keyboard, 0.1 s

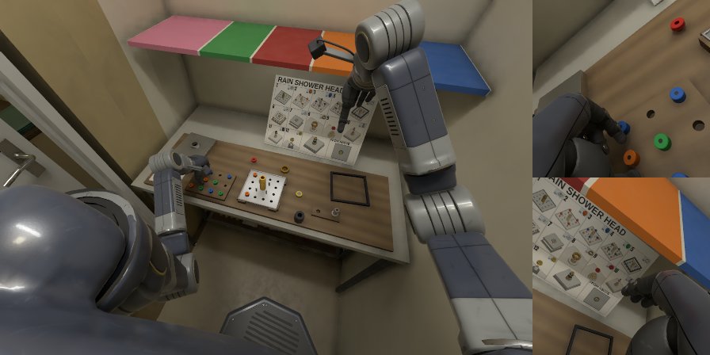R 202 317 445, 0 100 0, 39 0 92, 96, tips 15 -12 123, 21 106 124, 4 106 125, -13 107 122, -28 104 102. L -243 644 492, 0 100 0, -22 0 -97, 19, tips 15 -23 125, 15 -70 126, 6 -43 74, -10 -40 66, -21 -39 59. Camera 689, 0 80 61, 100 0 0

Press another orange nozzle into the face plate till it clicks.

L> f1 x1
